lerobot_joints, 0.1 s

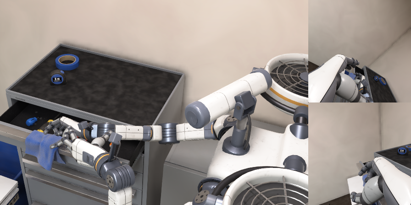R joints 61 5 -49 74 -6 -61 101, 680 25 1037, 64 48 -60, 74 -59 33, 30, tips 15 16 125, 15 78 125, 6 43 75, -10 40 66, -21 39 60. L joints 49 36 7 126 65 -84 90, 451 139 1239, 34 -92 -20, -94 -34 -4, 96, tips 15 12 123, 21 -106 124, 4 -106 125, -13 -107 122, -28 -104 102. Torso joints 537. Camera -17 954 2060, 25 -76 -60, -93 -35 5
{"right_j1.pos": 61.2, "right_j2.pos": 4.6, "right_j3.pos": -48.8, "right_j4.pos": 73.5, "right_j5.pos": -6.3, "right_j6.pos": -60.7, "right_j7.pos": 100.9, "right_grip.pos": 31, "right_thumb_x.pos": 14.6, "right_thumb_y.pos": 15.8, "right_thumb_z.pos": 124.5, "right_index_x.pos": 15.0, "right_index_y.pos": 77.5, "right_index_z.pos": 125.4, "right_middle_x.pos": 6.3, "right_middle_y.pos": 43.3, "right_middle_z.pos": 74.7, "right_ring_x.pos": -9.7, "right_ring_y.pos": 40.4, "right_ring_z.pos": 66.0, "right_little_x.pos": -21.2, "right_little_y.pos": 39.1, "right_little_z.pos": 59.7, "left_j1.pos": 49.4, "left_j2.pos": 35.6, "left_j3.pos": 6.7, "left_j4.pos": 125.8, "left_j5.pos": 64.8, "left_j6.pos": -83.8, "left_j7.pos": 90.4, "left_grip.pos": 100, "left_thumb_x.pos": 15.0, "left_thumb_y.pos": 12.0, "left_thumb_z.pos": 123.1, "left_index_x.pos": 21.1, "left_index_y.pos": -105.6, "left_index_z.pos": 124.2, "left_middle_x.pos": 4.0, "left_middle_y.pos": -106.2, "left_middle_z.pos": 125.3, "left_ring_x.pos": -12.6, "left_ring_y.pos": -106.9, "left_ring_z.pos": 121.5, "left_little_x.pos": -28.1, "left_little_y.pos": -104.4, "left_little_z.pos": 102.2, "t1.pos": 537.3}

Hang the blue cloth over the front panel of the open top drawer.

{"right_j1.pos": 59.8, "right_j2.pos": 6.0, "right_j3.pos": -47.8, "right_j4.pos": 83.1, "right_j5.pos": -8.0, "right_j6.pos": -68.7, "right_j7.pos": 101.3, "right_grip.pos": 31, "right_thumb_x.pos": 14.7, "right_thumb_y.pos": 16.1, "right_thumb_z.pos": 124.5, "right_index_x.pos": 15.0, "right_index_y.pos": 77.1, "right_index_z.pos": 125.6, "right_middle_x.pos": 6.3, "right_middle_y.pos": 43.3, "right_middle_z.pos": 74.8, "right_ring_x.pos": -9.9, "right_ring_y.pos": 40.6, "right_ring_z.pos": 65.3, "right_little_x.pos": -20.6, "right_little_y.pos": 39.3, "right_little_z.pos": 59.1, "left_j1.pos": 49.4, "left_j2.pos": 35.6, "left_j3.pos": 6.7, "left_j4.pos": 125.8, "left_j5.pos": 64.8, "left_j6.pos": -83.8, "left_j7.pos": 90.4, "left_grip.pos": 100, "left_thumb_x.pos": 15.0, "left_thumb_y.pos": 12.0, "left_thumb_z.pos": 123.1, "left_index_x.pos": 21.1, "left_index_y.pos": -105.6, "left_index_z.pos": 124.2, "left_middle_x.pos": 4.0, "left_middle_y.pos": -106.2, "left_middle_z.pos": 125.3, "left_ring_x.pos": -12.6, "left_ring_y.pos": -106.9, "left_ring_z.pos": 121.5, "left_little_x.pos": -28.2, "left_little_y.pos": -104.4, "left_little_z.pos": 102.2, "t1.pos": 537.3}
